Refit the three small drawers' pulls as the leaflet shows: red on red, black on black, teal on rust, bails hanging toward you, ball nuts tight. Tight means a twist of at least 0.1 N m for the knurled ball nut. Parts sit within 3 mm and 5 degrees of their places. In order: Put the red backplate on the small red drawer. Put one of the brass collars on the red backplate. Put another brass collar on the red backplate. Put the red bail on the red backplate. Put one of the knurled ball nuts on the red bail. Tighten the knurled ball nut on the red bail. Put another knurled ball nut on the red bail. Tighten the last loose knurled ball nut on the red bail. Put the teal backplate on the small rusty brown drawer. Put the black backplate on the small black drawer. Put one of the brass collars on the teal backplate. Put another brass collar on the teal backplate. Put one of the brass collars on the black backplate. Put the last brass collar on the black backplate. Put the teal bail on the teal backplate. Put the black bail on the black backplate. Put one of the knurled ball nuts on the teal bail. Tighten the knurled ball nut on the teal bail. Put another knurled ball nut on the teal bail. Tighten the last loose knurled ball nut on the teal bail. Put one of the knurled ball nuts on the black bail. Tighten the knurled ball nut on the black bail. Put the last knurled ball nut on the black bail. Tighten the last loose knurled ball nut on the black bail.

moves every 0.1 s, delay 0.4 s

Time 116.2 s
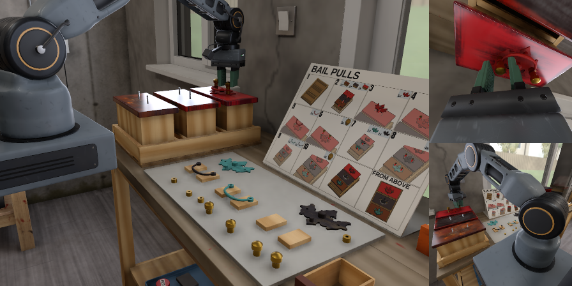C518 R508549543500600500412500547029e453474484

R499500500500438500500
R499500500500439500500
R500500500500438500500
R500500500500437500471
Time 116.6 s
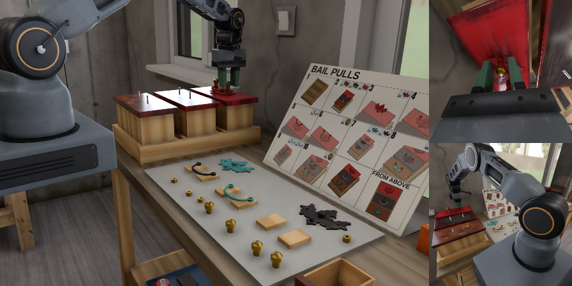C518 R508550543500600500408500460029e453474484

R500500500500438500500
R500500500501443500500
R500500500501463500500
R500500500500485500500
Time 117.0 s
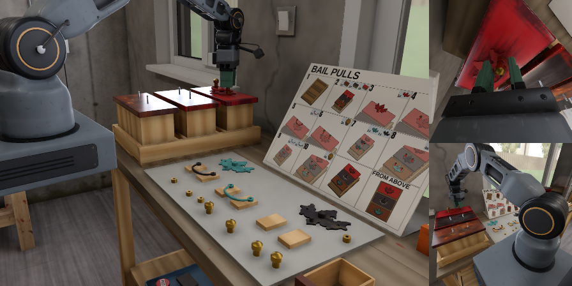C518 R508550543500600500485500401029e453474484

hold
hold
hold
hold
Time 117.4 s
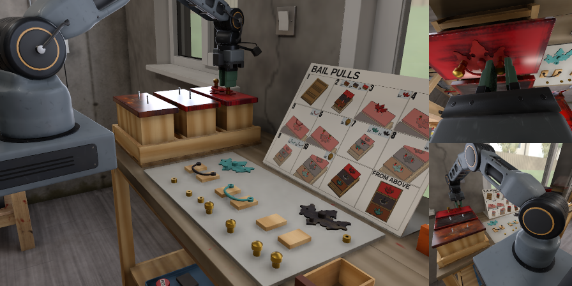C518 R508550543500600500554500416019e453474484

R501500500500525500500
R501499500500550500500
R501499500500562500500
R501499500500563500500
R501499500500563500500
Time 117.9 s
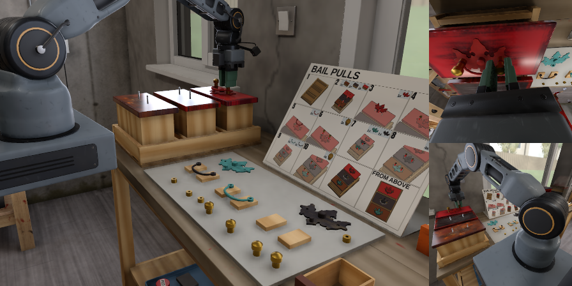C518 R508550543500600500557500418017e453474484

R501499500500562500500
R500499500500562500500
R500499499500563500500
R500499500500562500500
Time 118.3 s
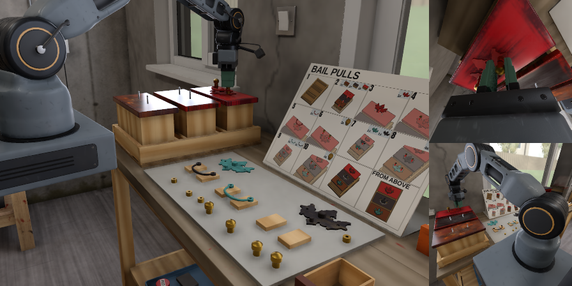C518 R508550543500600500473500404017e453474484

R500499500500562500500
R500499500500563500500
R500499499500562500500
R500499499500562500500
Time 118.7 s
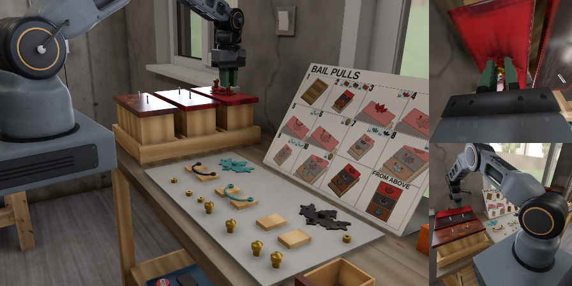C518 R508550543500600500408500461017e453474484

R500499499500562500500
R500499500500563501500
R500499500500563501500
R499499500500562500500
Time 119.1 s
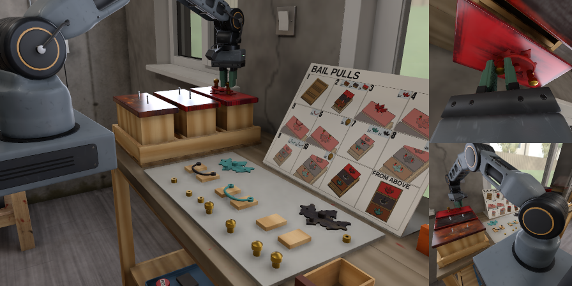C518 R508550543500600500412500547017e453474484

R499499500500562500500
R499499500500563500500
R500499500500562500500
R500499500500561500500
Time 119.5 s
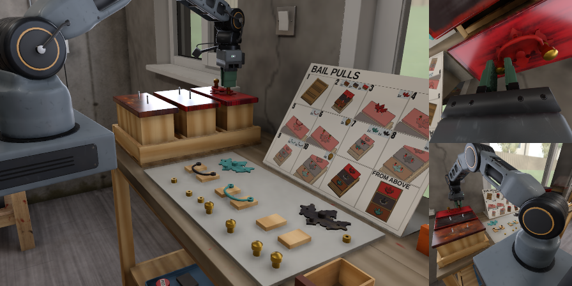C518 R508550543500600500483500599017e453474484

R500499500500562500515
R500499500500563500512
R500499500500555500500
R500499500500513500500
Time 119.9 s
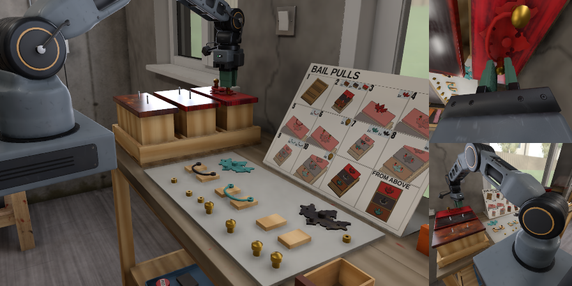C518 R508550543500600500566500575017e453474484

R500499500500467500500
R500501500500443500500
R500501500500437500500
R500501500500437500500
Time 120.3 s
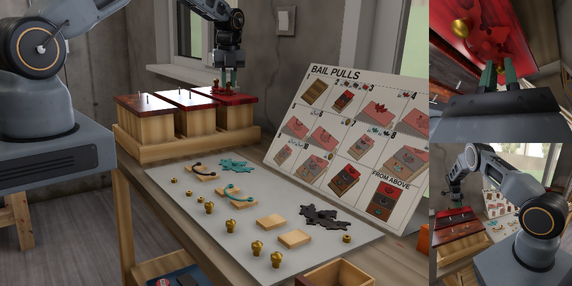C518 R508550543500600500600500505022e453474484

R500500500500437500500
R500500500500438500500
R500500500500438500500
R500500500500438500500
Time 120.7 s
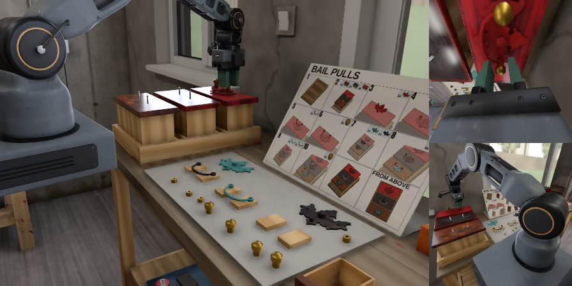C518 R508550543500600500575500567029e453474484

R500500500500438500500
R500500500500438500500
R500500499500439500500
R500500499500438500500
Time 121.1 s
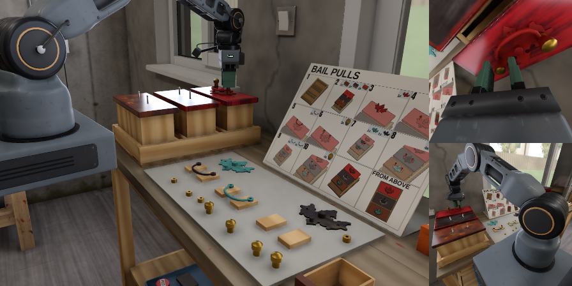C518 R508550543500600500482500598029e453474484

R500499500500438500500
R500499500500437500500
R500500500500438500500
R500500500500437500500
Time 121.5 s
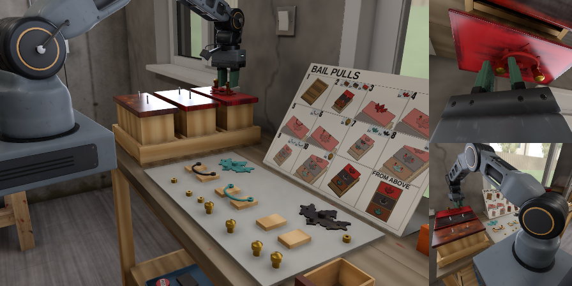C518 R508550543500600500418500557029e453474484

R500500500500438500500
R500500500500439500500
R500500500500438500500
R500500500500438500500
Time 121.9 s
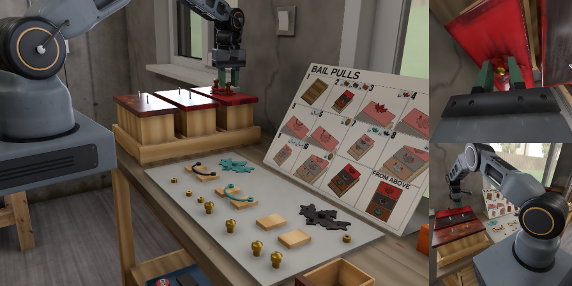C518 R508550543500600500408500461029e453474484

R500500500501437500471
R500500500501437500500
R500499500500442500500
R500500500500463500500
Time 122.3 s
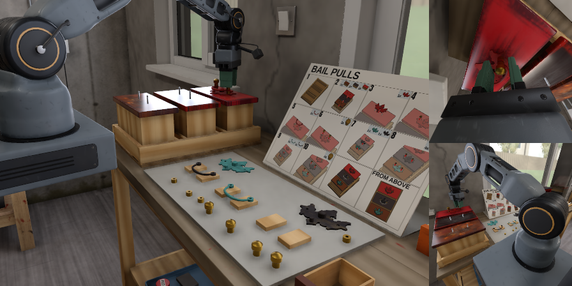C518 R508550543500600500473500404029e453474484

R500500500500486500500
hold
hold
hold
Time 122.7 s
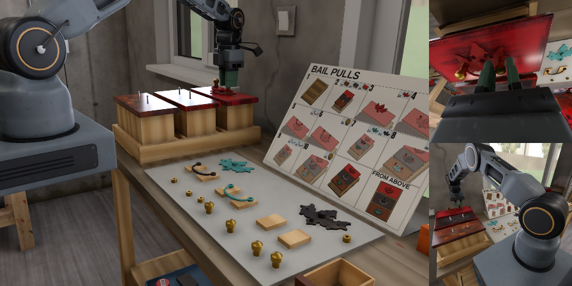C518 R508550543500600500548500412023e453474484

hold
R500500500500523500500
R500500500500546500500
R500500500500557500500
R500500500500558500500
R500501500500557500500
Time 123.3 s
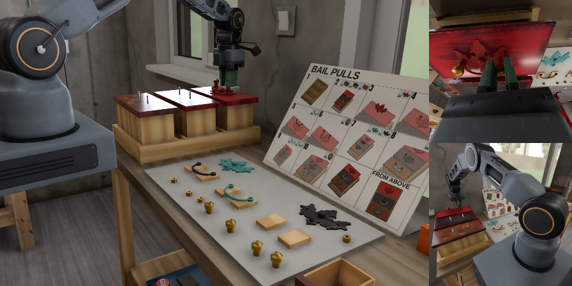C518 R508549543500600500558500419017e453474484

R500501500500557500500
R500501500500557500500
R500501500500558500500
R500501500500558500500
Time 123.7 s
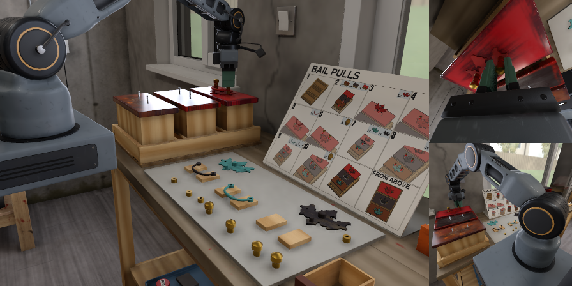C518 R508549543500600500489500401017e453474484

R500501500500558500500
R500501500500557500500
R500501500500557500500
R500501500500558500500
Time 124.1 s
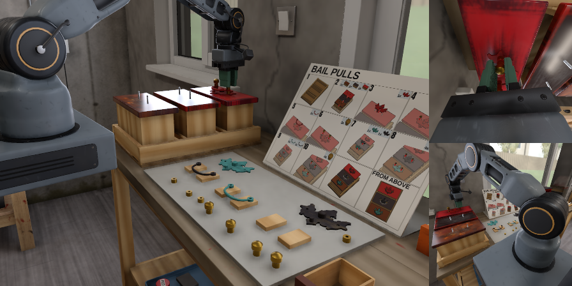C518 R508550543500600500419500441017e453474484

R500501500500558500500
R500501500500557500500
R500501500500557500500
R500501500500557500500
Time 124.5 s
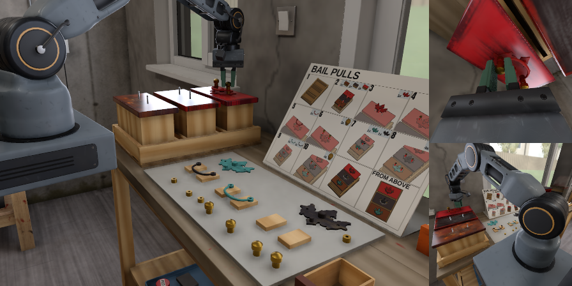C518 R508550543500600500402500520017e453474484

R500501500500558500500
R500501500500557500500
R500501500500558500500
R500502500500557500500
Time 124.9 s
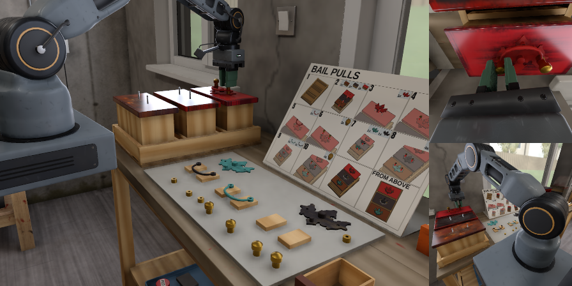C518 R508550543500600500448500586017e453474484

R500502500501558500500
R500502500501558500500
R500502500500556500500
R500501500500542500500
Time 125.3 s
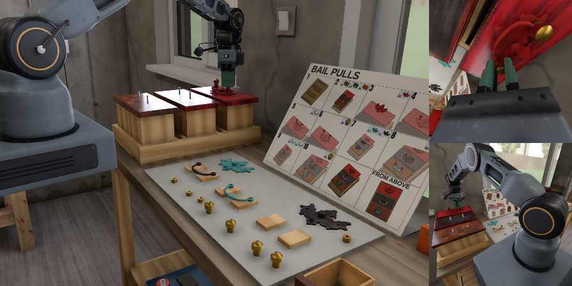C518 R508550543500600500528500596017e453474484

R500501500500529500500
R500501500500521500500
R500501500500519500500
R500501500500519500500
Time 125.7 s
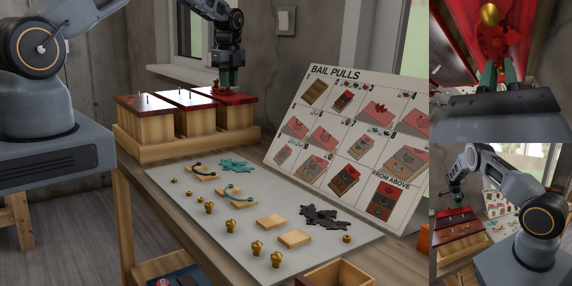C518 R508550543500600500589500545018e453474484

R500501500500518500500
R500501500500512500500
hold
hold
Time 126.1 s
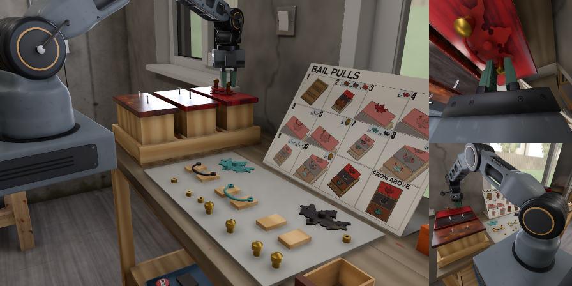C518 R508550543500600500599500514018e453474484

R501500500500515501500
R501500500500529501500
R501500500500535500500
R500500499500533499500
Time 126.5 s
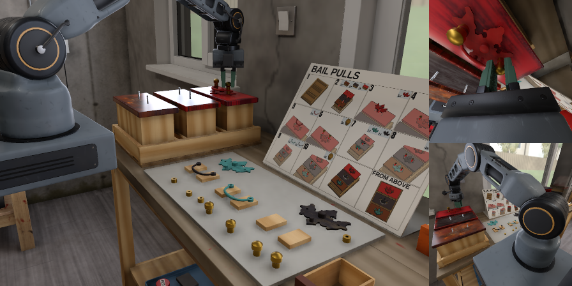C518 R508550543500600500600500494017e453474484

R500500499500521500500
R500500500500508500500
hold
hold
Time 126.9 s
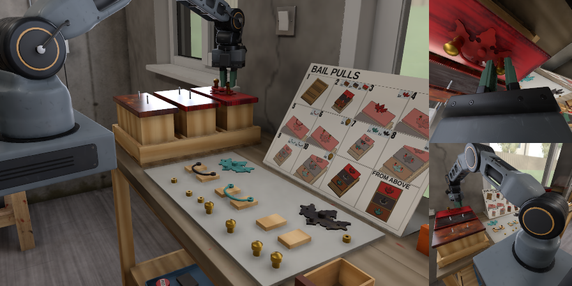C518 R508550543500600500593500462018e453474484

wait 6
R501500500500500500514
R500500500500500500512
hold
hold
R500500500500496500500
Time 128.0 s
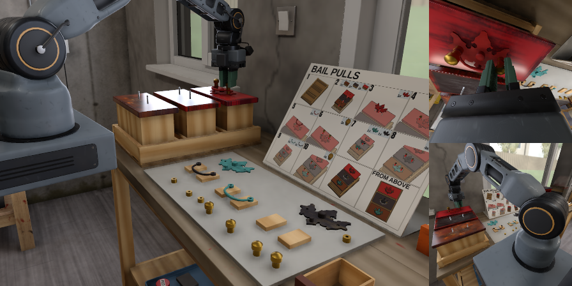C518 R508550543500600500584500445017e453474484

R500500500500475500500
R500500500500453500500
R500500500500440500500
R500500500500438500500
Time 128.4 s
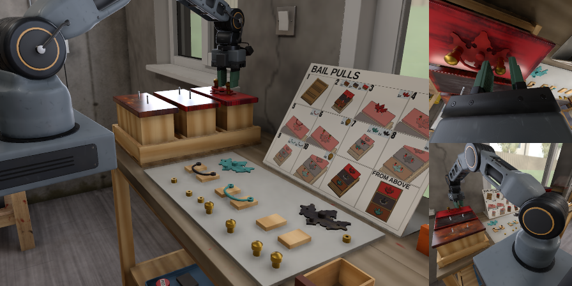C518 R508550543500600500584500445030e453474484

R500500500500437500500
R500500500500438500471
R500500500500438500500
R499500500500442500500
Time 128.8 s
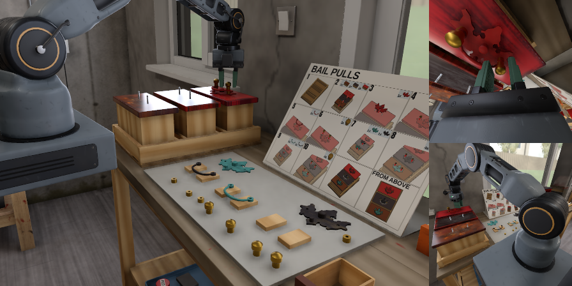C518 R508550543500600500600500498029e453474484

R499500500500463500500
R500500500500485500500
hold
hold
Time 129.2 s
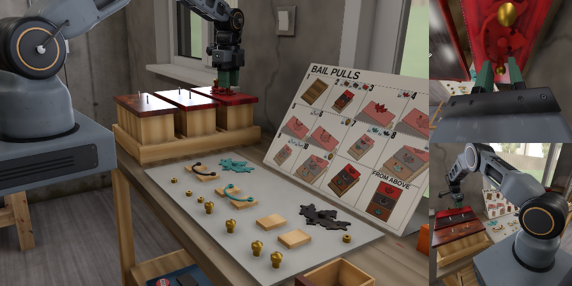C518 R508550543500600500563500578027e453474484

hold
hold
R500500500500512500500
R501500500500524500500
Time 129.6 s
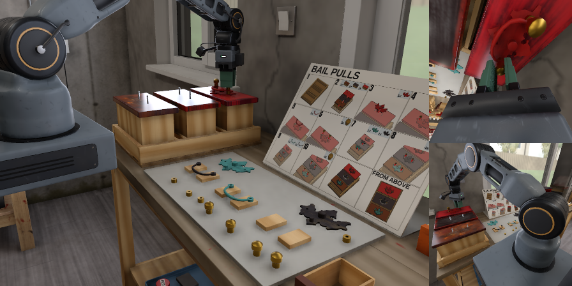C518 R508550543500600500534500594017e453474484

R500500500500529500500
R500500500500493500500
hold
hold
hold
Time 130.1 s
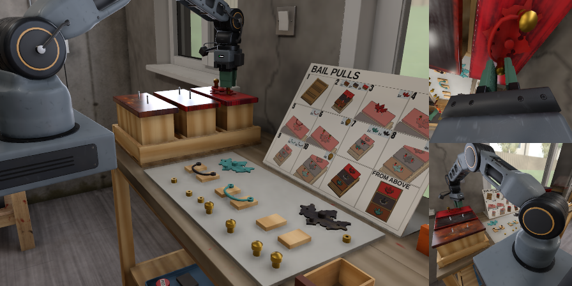C518 R508550543500600500553500585018e453474484

hold
R500499501500521500500
R500499501500543500500
R500499501500554500500
R500499501500551500500
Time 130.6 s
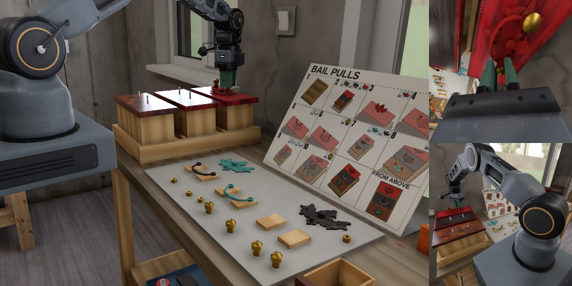C518 R508550543500600500543500590017e453474484

R500499500500534500500
hold
hold
hold
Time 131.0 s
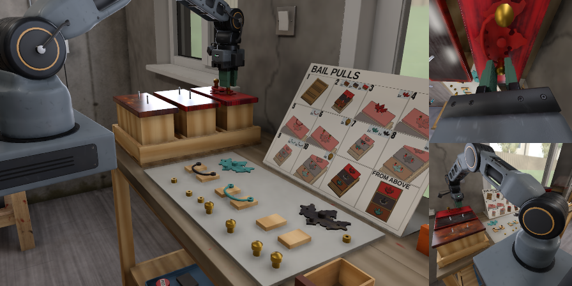C518 R508550543500600500580500560018e453474485

R500500500500500500515
R500500500500500500508
hold
hold
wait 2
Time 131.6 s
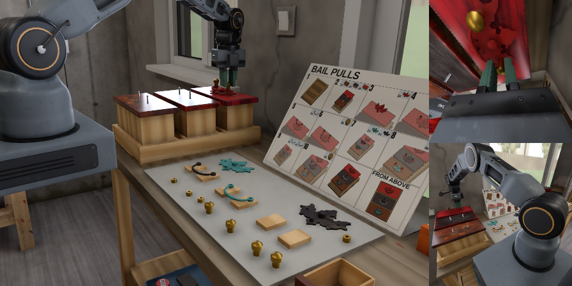C518 R508550544500600500594500534017e453474485

hold
hold
R500497499
R500493499500499500500
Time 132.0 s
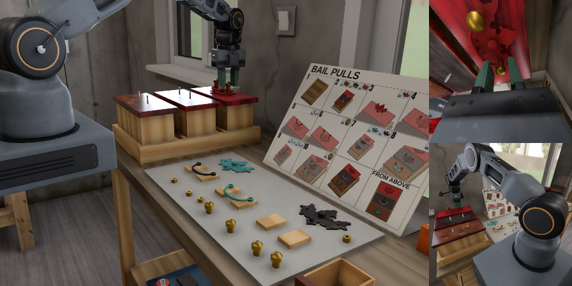C518 R508550544500600500594500534029e453474485

R500488496500495500507
R501484490500487500500
R502484479500477500500
R502488466500467500500
R503493455500461500500
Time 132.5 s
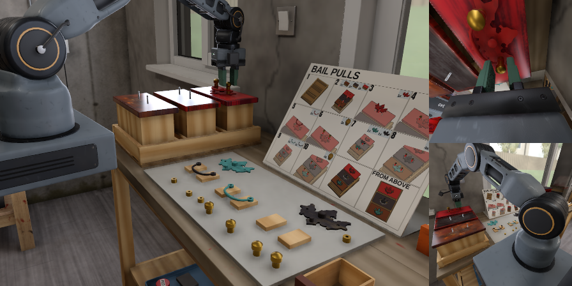C518 R508549543500600500594500534025e452474484

R503496448500458500500
R503498443500456500500
R503500443500455500500
R503501443499455500500
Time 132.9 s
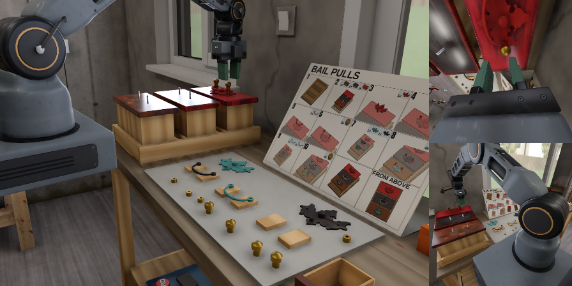C518 R508543537500600500583500556032e451466479

R502501442499455500500
R502501443499456500500
R503502445499457500500
R503507453499463500500
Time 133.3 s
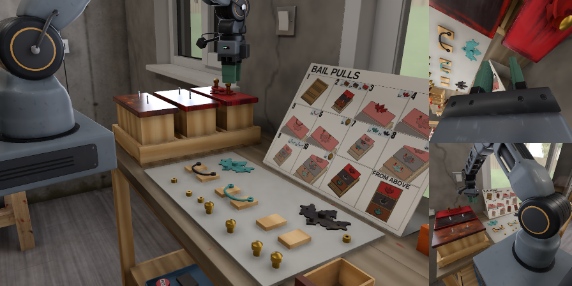C518 R509542515500600501536499593032e448454466

R503516464500472501500
R502527478500482501500
R501538489499490500500
R501544497
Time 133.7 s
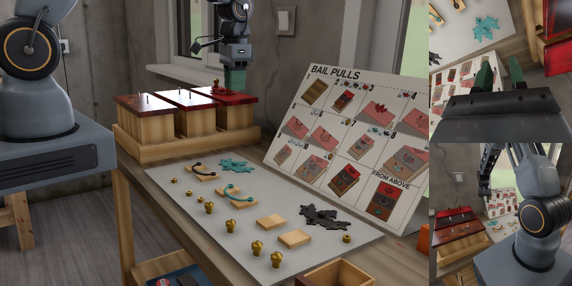C518 R510542488501600500465500594032e446448455

R500546500
R500546500
R499545499
R500539499
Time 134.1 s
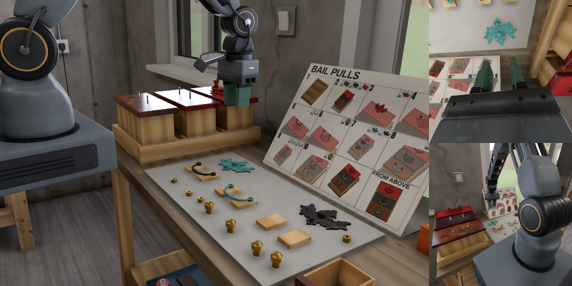C518 R510551478500600501440499580032e450449452

R500530499
R500519500
R500511500
hold
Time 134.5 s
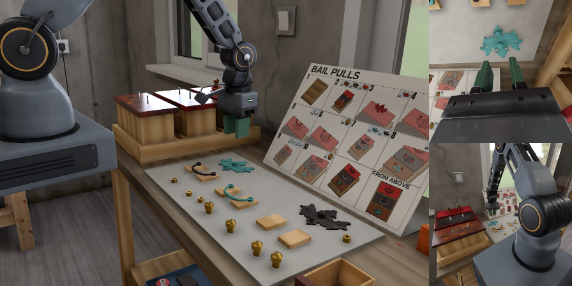C518 R510570478500600500439500579032e459458456

R500501500
hold
hold
R500503500
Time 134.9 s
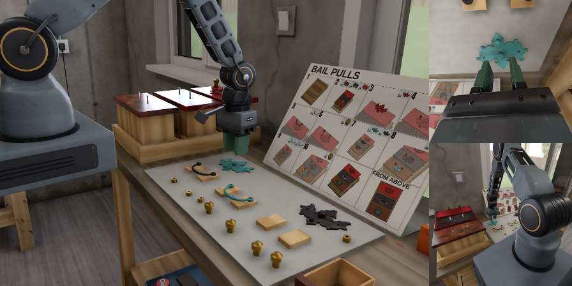C518 R510582477500600500439500579032e463464458

R499506500
R498511500500499500500
R498514500
R499515500500499500500
R499514500
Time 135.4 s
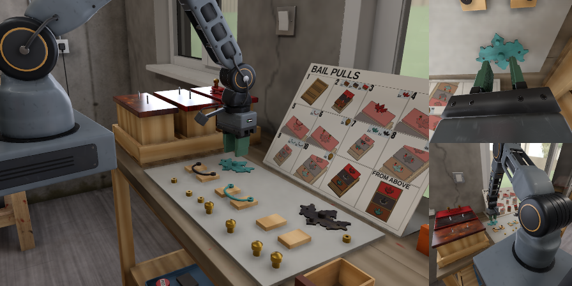C518 R510583477500600500439500579032e463464458

R499509500
R500505500
hold
hold
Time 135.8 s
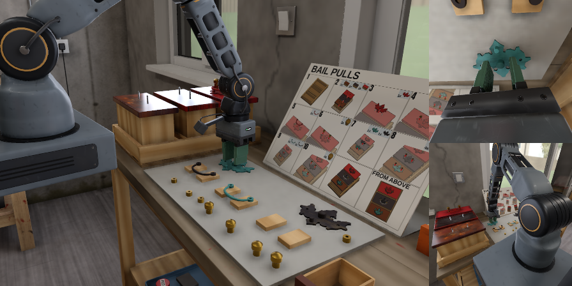C518 R510588477500600500438500578032e466468459

R500500500500500500468
hold
hold
hold
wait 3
